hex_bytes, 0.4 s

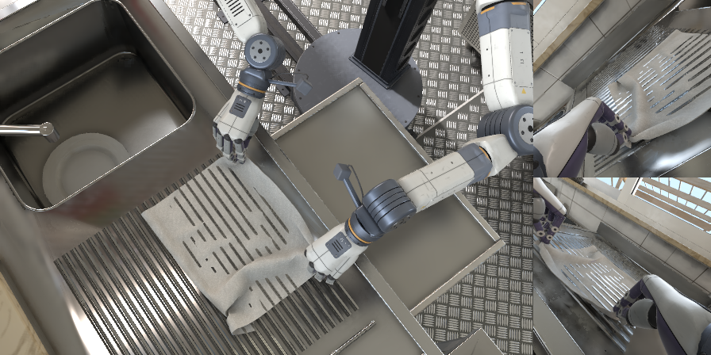R -33 1137 454, -4 93 -37, -51 -34 -79, 0, tips 13 48 124, 22 51 126, 4 53 129, -12 47 122, -28 48 109. L 124 1139 235, -5 100 -4, 82 7 57, 0, tips 15 -44 123, 22 -50 125, 4 -49 127, -13 -47 121, -28 -49 109. Camera 2056, 2 94 34, 100 -2 0

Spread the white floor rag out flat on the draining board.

8018257CC800800800FFF8008008008008008008008008008008008008008008007F27E97BB81D802800FF3800800800800800800800800800800800800800800800
